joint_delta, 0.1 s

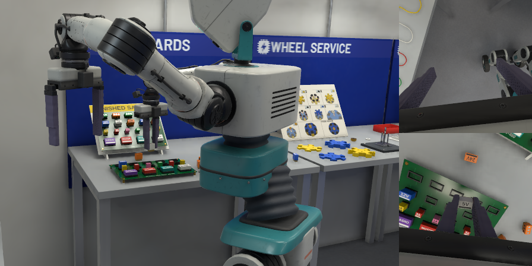R joints 96 32 -103 73 98 -83 56, 562 -216 82, -1 0 -100, -28 -96 0, 27. L joints 13 118 6 118 123 -94 28, 309 391 269, 0 0 -100, 0 -100 0, 128. Torso joints 307. Base. Camera -524 1145 529, 52 -82 -22, -84 -54 3

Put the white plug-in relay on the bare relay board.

R503440499498508503649473 L500502503497504497498500 T497 B500500500
